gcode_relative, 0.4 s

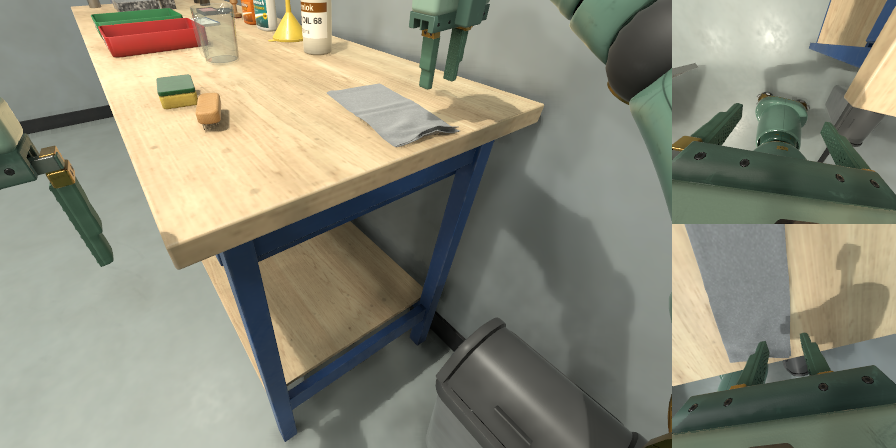R 622 -492 973, 2 -6 -100, -1 -100 6, 44. L 526 68 944, -13 0 -99, 0 -100 0, 110. Camera 259 -47 1135, 63 -42 -65, -56 -83 0

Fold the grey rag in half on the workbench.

T1 G91 G1 X3.7 Y-3.0 Z-1.5 A1.1 B1.3 C-6.1 S44.2
